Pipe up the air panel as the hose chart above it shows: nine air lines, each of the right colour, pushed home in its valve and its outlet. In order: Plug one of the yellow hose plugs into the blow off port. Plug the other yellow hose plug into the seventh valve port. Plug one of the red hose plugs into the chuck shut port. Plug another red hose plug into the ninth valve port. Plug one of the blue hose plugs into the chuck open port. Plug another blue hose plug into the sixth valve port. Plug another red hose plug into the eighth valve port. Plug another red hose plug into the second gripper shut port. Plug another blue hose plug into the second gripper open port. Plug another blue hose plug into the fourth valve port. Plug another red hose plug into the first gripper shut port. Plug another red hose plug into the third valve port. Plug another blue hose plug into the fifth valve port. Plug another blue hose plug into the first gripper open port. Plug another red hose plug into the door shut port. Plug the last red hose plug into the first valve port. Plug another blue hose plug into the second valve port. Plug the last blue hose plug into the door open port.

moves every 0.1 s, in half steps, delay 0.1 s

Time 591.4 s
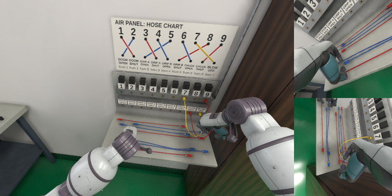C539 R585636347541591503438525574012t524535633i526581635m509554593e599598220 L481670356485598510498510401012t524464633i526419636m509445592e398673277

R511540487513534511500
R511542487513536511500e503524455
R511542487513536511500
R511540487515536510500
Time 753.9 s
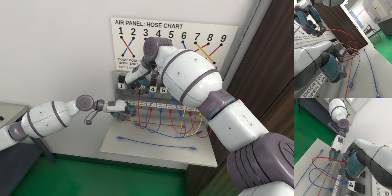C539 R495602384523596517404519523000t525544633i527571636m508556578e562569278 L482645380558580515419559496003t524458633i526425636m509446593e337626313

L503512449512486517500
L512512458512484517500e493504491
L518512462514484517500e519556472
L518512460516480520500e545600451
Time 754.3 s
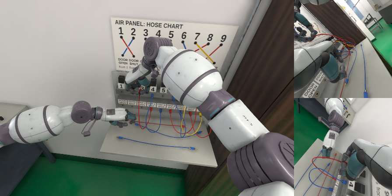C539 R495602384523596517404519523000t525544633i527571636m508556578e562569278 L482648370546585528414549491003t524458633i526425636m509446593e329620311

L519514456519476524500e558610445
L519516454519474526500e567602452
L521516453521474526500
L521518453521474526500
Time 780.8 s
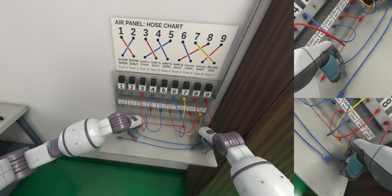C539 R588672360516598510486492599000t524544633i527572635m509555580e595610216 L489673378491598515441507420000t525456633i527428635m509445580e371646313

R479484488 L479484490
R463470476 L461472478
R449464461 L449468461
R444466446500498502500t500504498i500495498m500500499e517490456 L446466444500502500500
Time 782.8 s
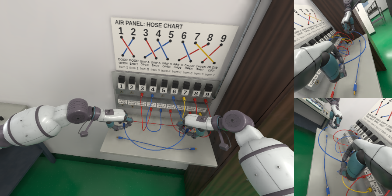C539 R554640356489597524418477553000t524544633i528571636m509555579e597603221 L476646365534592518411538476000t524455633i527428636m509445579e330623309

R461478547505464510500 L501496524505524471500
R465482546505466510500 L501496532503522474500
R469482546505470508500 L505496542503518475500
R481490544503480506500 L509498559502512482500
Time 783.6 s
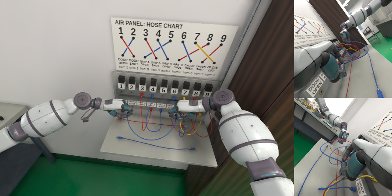C539 R544634374472593522408467522000t524544633i528571636m509555579e581603250 L480645386560579511420560498000t524455633i527428636m509445579e338629311

R502500520 L539514558498500500500
L548522537
R500498504t501504498 L557526522498502502500
R500500500 L560528514496502502500
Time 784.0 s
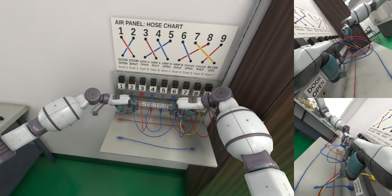C539 R545634378472593522408467522000t524544634i527571636m509556578e578601254 L488648397560579509420560497000t524455633i527428636m509445579e352632318

L556524514
L541520510498500500500
L527512505
L512506503500500500500t501493497
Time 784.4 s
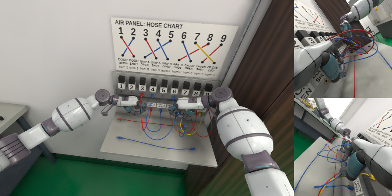C539 R545635378472593522408467522000t525544634i527571636m509556578e578601254 L498653399560580507420560497000t524455633i527428636m509445579e364635321

Lt501496499i501506497m500499499
Lt500497499i500505497
hold
hold
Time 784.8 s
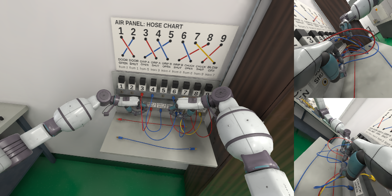C539 R545634378472593522408467522000t525544634i527571636m509556578e578601254 L499653399560580507420560497000t525456633i527429636m509444578e365635321

L498496502i501505497
L496492504
L497492506498502500500
L499498506
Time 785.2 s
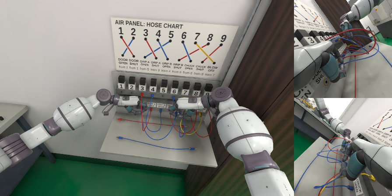C539 R545634378472593522408467522000t525544634i527571636m509556578e578601254 L499652400560580507420560497000t524456633i527429635m509444578e365635321

hold
L500502502
L498498500
L496496500
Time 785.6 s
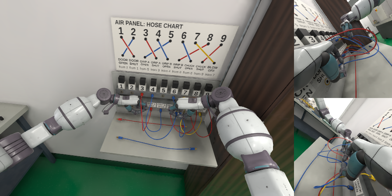C539 R545635378472593522408467522000t525544634i527571636m509556578e578601254 L499653401560580506420560497000t524456633i527429635m509444578e366635322

L494496501
L496496500
L500500500
L504502502
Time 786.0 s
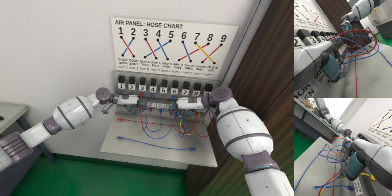C539 R545634378472593522408467522000t525544634i527571636m509556578e578601254 L498652401559580506420560497000t524456633i527429635m509444578e365634322

L506504501
L506504499
L506506499
L506506499
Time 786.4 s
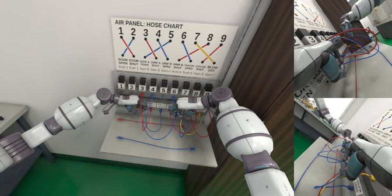C539 R545635378472593522408467522000t525544634i527571636m509556578e578601254 L499653401560580506420560497000t524456633i527429635m509444578e366635322

L502502502
L498498502
L494494503
L492494503t501496498e490492503
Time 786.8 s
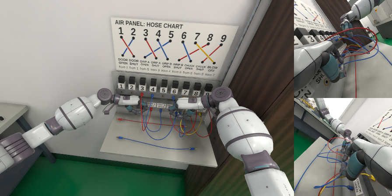C539 R545635378472593522408467522000t525544634i527571636m509556578e578601254 L500653401560580506420560497000t524456633i527429635m509444578e367635322

hold
Lt500494498i501506497
Lt500493497i501507496
Lt500494498i501506497
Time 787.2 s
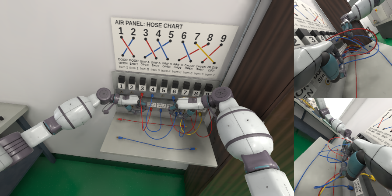C539 R545634378472593522408467522000t525544634i527571636m509556578e578601254 L499652401559580506420560497000t525456633i527429635m509444578e366634323

Li501507496
Lt501492497i502509496
L500500504t501491496i502509495
L503502506i502510495
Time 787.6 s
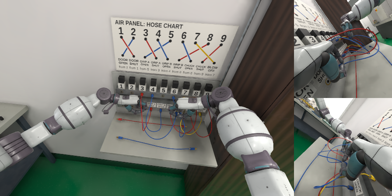C539 R545634378472593522408467522000t525544634i527571636m509556578e578601254 L499652401559580506420560497000t525456634i527429636m509444578e366634323

hold
Rt499504499i501495497m500499501
hold
hold
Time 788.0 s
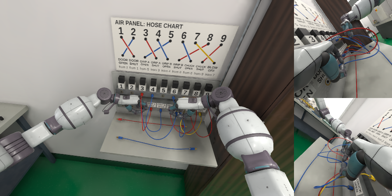C539 R545634378472593523408467522000t524544634i527571636m509556579e578601254 L499653401560580506420560497000t525456634i527429636m509444578e367634323

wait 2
L498500504t500489494i502511493m500501501
L499500506t501484492i503515491
L499500508t501483491i503516490
L499500510502498500500i503517490
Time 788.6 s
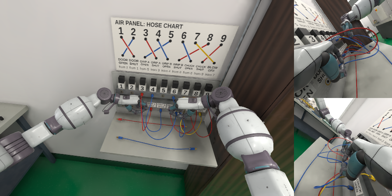C539 R545634378472593522408467522000t524544634i527571636m509555579e578601254 L499653402559580506420560497000t526456634i529430635m509445579e367634323

L495496509508494499500t500483491
L491492511514490498500
L487490513516488498500
L490492515514490498500
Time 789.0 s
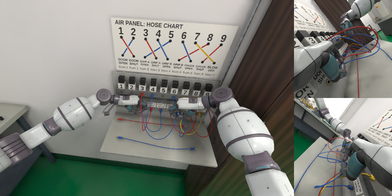C539 R545634378472593523408467522000t524544634i527571636m509555579e578601254 L499652402560579513420560498000t526456634i527429636m509445579e365635322

L489494513
L491496513504496498500
L495498509
hold
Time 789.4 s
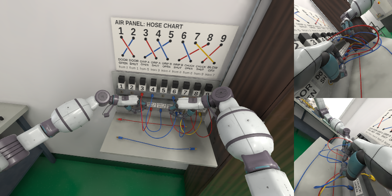C539 R545634378472593523408467522000t524544634i527571636m509555579e578601254 L498651403560578519421561498000t526456634i527429636m509445579e363635320

hold
L495498507t500487493i503513492
L494500505t500495498i501505498
L496500502t500501500i500499500
L496500498
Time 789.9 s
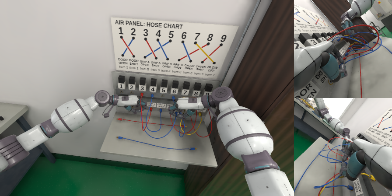C539 R545634378472593523408467522000t524544634i527571636m509555579e578601254 L498651403560578519421561498000t527456634i527429637m509445579e363636320

L497502490496502500500t500501500
L498502482492504501500t500501500i500499500
L500502478490506501500t500504500i499497500
L500500480492506501500i499496499m500501504
